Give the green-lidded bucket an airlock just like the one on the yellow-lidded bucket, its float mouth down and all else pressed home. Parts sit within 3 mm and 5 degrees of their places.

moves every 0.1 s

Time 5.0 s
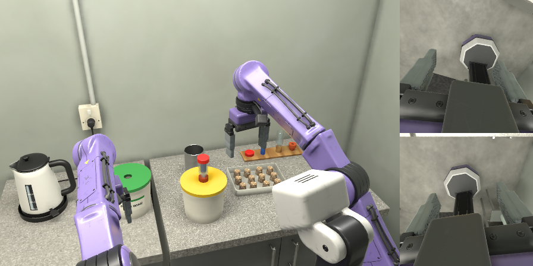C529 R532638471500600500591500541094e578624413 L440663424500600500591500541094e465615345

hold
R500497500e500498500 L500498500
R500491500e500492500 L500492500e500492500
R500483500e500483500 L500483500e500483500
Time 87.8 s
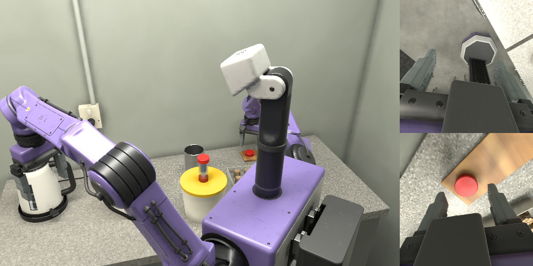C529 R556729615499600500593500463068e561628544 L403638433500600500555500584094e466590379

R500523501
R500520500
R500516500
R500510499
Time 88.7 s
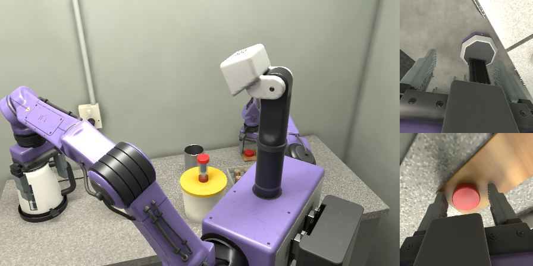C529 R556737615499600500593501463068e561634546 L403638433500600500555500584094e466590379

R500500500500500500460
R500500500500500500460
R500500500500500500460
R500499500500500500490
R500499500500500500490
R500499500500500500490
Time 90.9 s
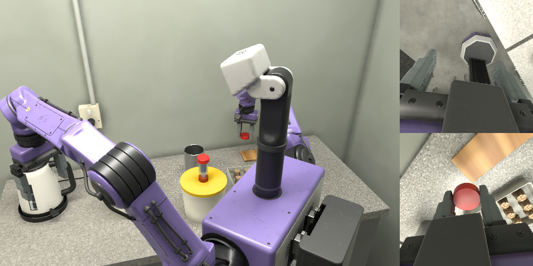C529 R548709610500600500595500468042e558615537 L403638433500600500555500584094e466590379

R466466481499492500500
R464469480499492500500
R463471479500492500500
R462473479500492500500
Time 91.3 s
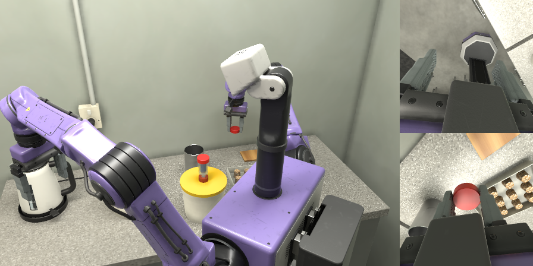C529 R535697603500600500597500477042e554606529 L403638433500600500555500584094e466590379

R462474478499491500500
R461476477499492500500
R460478476499492500500
R460479476500492500500
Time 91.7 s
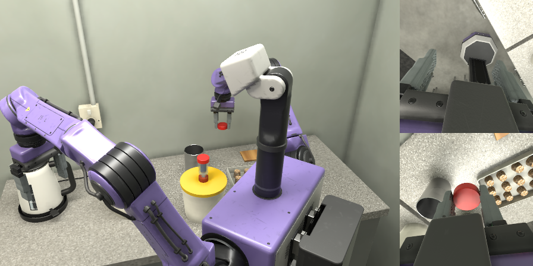C529 R523689595501600500599499487042e549601522 L403638433500600500555500584094e466590379

R460480476500492500500
R460482477500492501500
R459485477499492501500
R458486477499492500500
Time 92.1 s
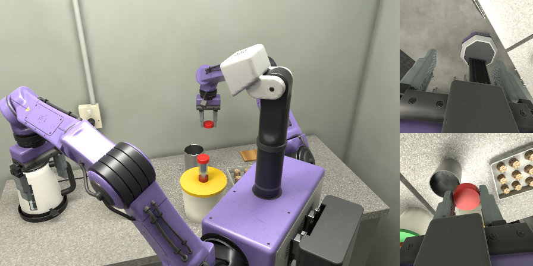C529 R506681585500600500600500499042e544598516 L403638433500600500555500584094e466590379

R458487475499492500500
R458487474500492500500
R458488472500492500500
R458489472500492500500
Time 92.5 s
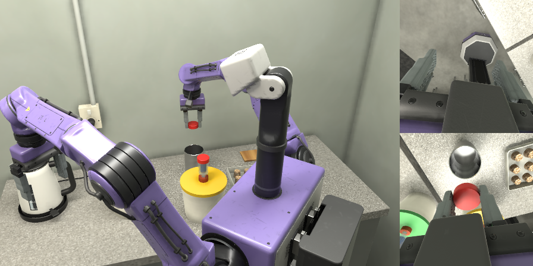C529 R490676575501600500600499509042e538598511 L403638433500600500555500584094e466590379

R457491472500492501500
R459492472499491501500
R460492472499490501500
R460492472500490500500
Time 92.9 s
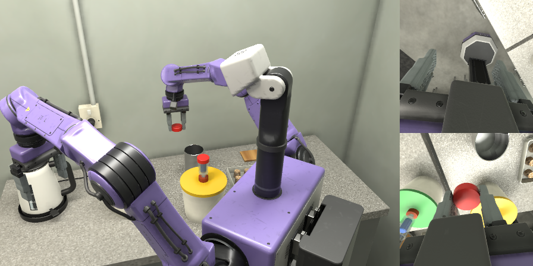C529 R474673564500600500598500521042e532599507 L403638433500600500555500584094e466590379

R459493472500490500500
R458494472500491500500
R458496472500491500500
R459496471500491500500
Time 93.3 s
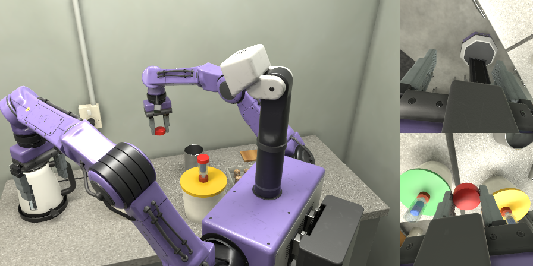C529 R459671553501600500594499533042e525603504 L403638433500600500555500584094e466590379

R459496469500491501500
R459497468499491501500
R459499468500491501500
R462501470500492500500
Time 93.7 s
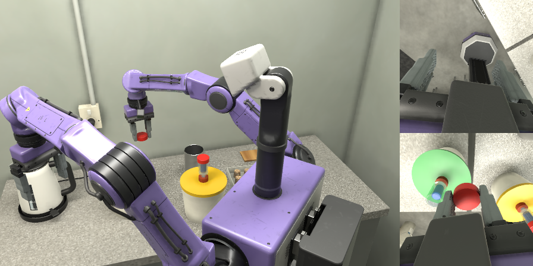C529 R444669541501600500590500544042e517609501 L403638433500600500555500584094e466590379

R466503472500493500500
R472505476499494500500
R479505481500495501500
R487504487500497501500
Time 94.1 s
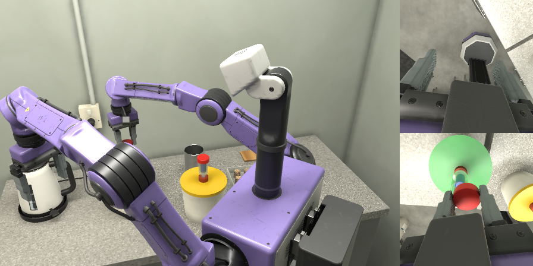C529 R433671532501600500586499551042e509618499 L403638433500600500555500584094e466590379

R493502492
R497501496
hold
R500500500500499500500
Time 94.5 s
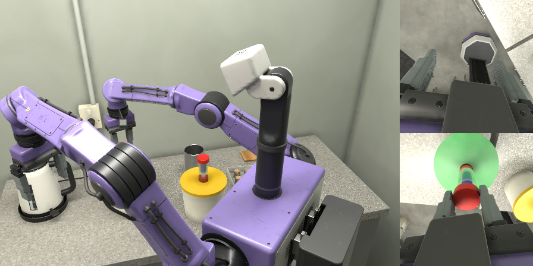C529 R431672529500600500585500552042e508619499 L403638433500600500555500584094e466590379

R500500501
hold
hold
hold
R500501500
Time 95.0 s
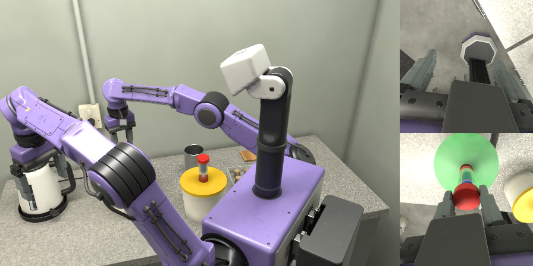C529 R430672530500600500585500553042e508620499 L403638433500600500555500584094e466590379

R500503499
R501506499
R501508499
R501510500
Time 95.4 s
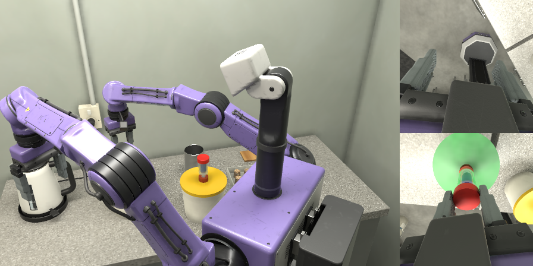C529 R431674529500600500585500553042e508619498 L403638433500600500555500584094e466590379

R502510500
R502508499
R501505499
hold
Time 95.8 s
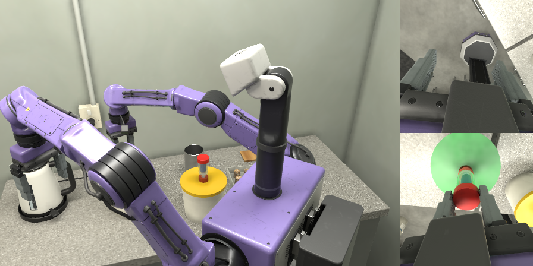C529 R431677529500600500585500553042e509618498 L403638433500600500555500584094e466590379

hold
hold
R500501500
R500502500
hold
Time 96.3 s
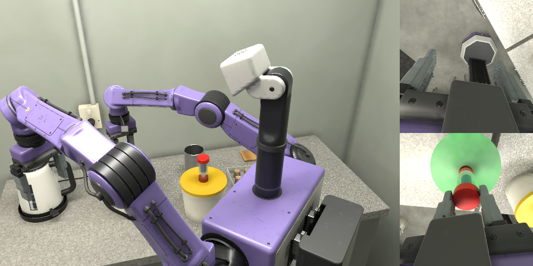C529 R431677529500600500585500553042e509618498 L403638433500600500555500584094e466590379

hold
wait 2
R500502500
R500505500
R500508500
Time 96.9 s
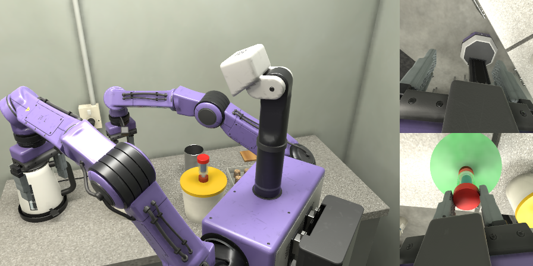C529 R431678529500600500585500553042e508619498 L403638433500600500555500584094e466590379

R500508500
R500508500
R500507500
R501508500
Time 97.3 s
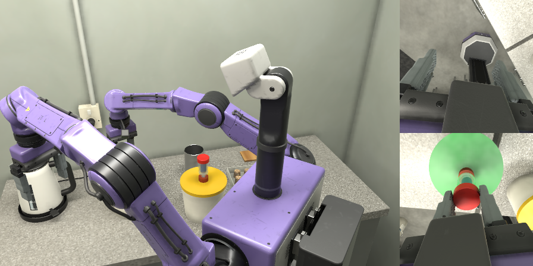C529 R431681529500600500585500553042e508619498 L403638433500600500555500584094e466590379

R501509500
R500510500
R500510500
R500511500
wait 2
R500512500
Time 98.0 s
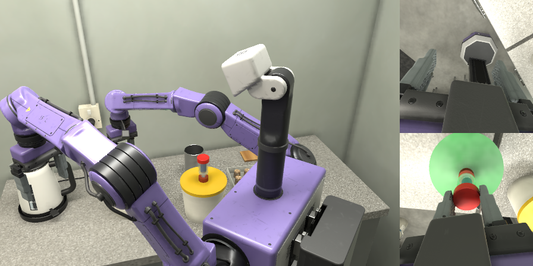C529 R431681529499600501585500553042e508619498 L403638432500600500555500584094e466590379

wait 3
R500511500
hold
R500512500
hold
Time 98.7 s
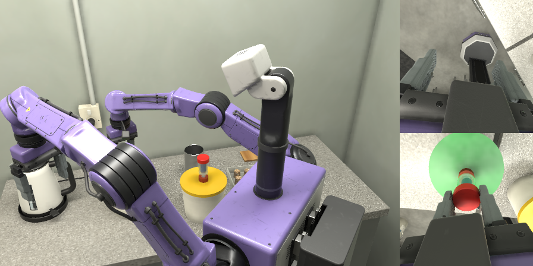C529 R431682529499600501585500553043e508619498 L403638432500600500555500584094e466590379

hold
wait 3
R499504501
R500507501
R500506501
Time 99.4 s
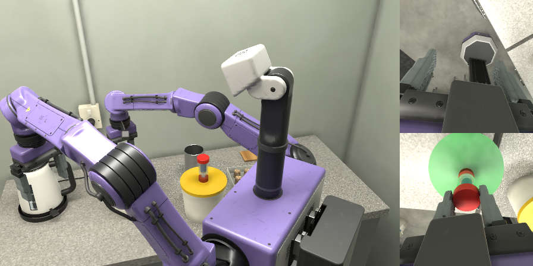C529 R431682529500600500585500553042e508619498 L403638432500600500555500584094e466590379

R500504501
R500502501
R501500501
hold
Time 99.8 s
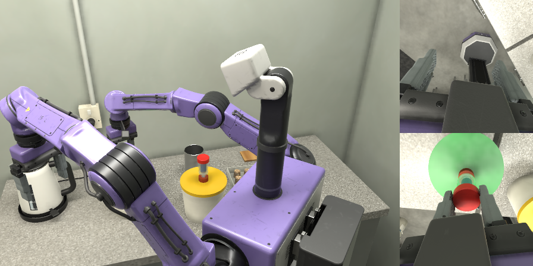C529 R431682529500600500585500553042e508619498 L403638433500600500555500584094e466590379

hold
hold
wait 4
R500499501
hold
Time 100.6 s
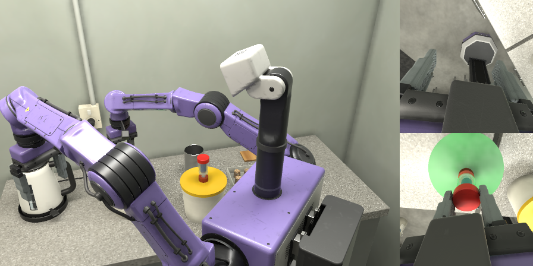C529 R431682529500600500585500553042e508619498 L403638433500600500555500584094e466590379

hold
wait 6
R500498501500500500533
hold
R500499500
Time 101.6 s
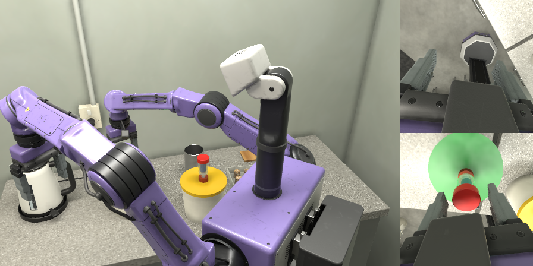C529 R431681529500600500585500553076e508619498 L403638433500600500555500584094e466590379

hold
hold
hold
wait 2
R500497500
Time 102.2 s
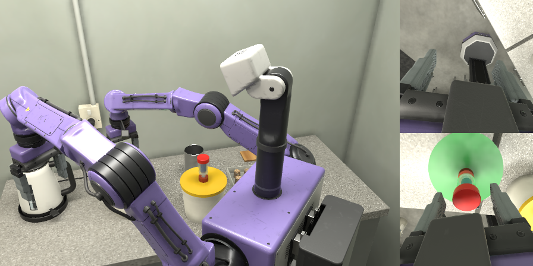C529 R431681529500600500585500553075e508619498 L403638433500600500555500584094e466590379

R500493500500500500505
R500486500
R500479501
R501470500
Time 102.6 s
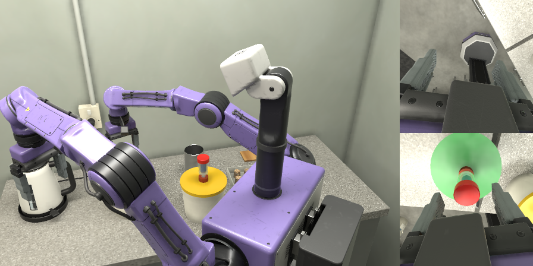C529 R431677529500600500585500553080e508619498 L403638433500600500555500584094e466590379

R504464499500500500503
R510462496
R517462493500500500503
R525465488
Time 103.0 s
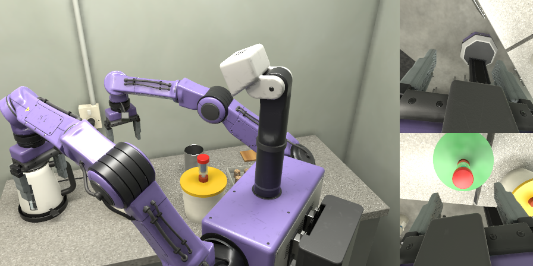C529 R433665529500600500585500553086e512613497 L403638433500600500555500584094e466590379

R532468484500500500503
R536475482
R538481482499500500503
R538487483499500499500
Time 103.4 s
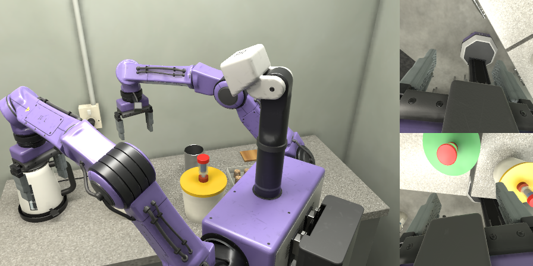C529 R446653522499600500585501553092e524598490 L403638433500600500555500584094e466590379

R536491484
R531494486
R525497488
R518498491
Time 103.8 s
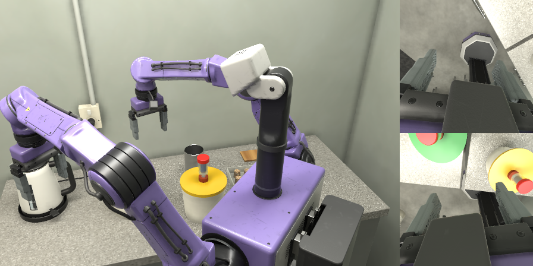C529 R458650517500600500585500553092e535590484 L403638433500600500555500584094e466590379

R511499494
hold
R502501500
hold
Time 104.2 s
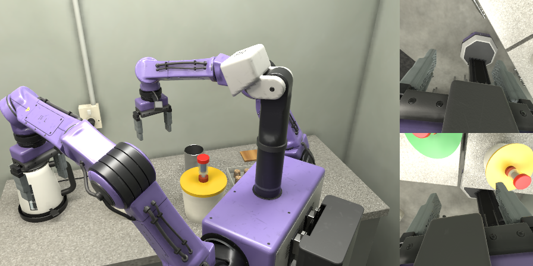C529 R461650516500600500585500553092e538588483 L403638433500600500555500584094e466590379

hold
hold
hold
hold
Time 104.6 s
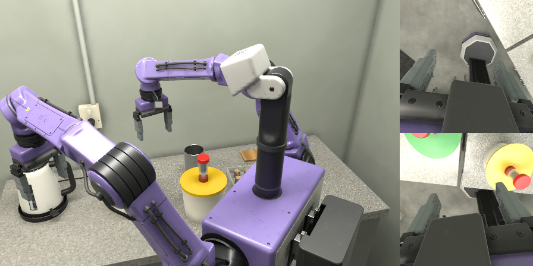C529 R461650516500600500585500553092e538588483 L403638433500600500555500584094e466590379

hold
hold
hold
hold
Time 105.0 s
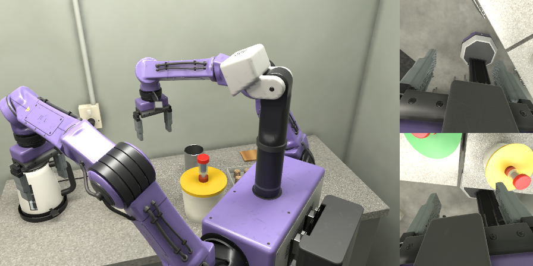C529 R461650516500600500585500553092e538588483 L403638433500600500555500584094e466590379

done
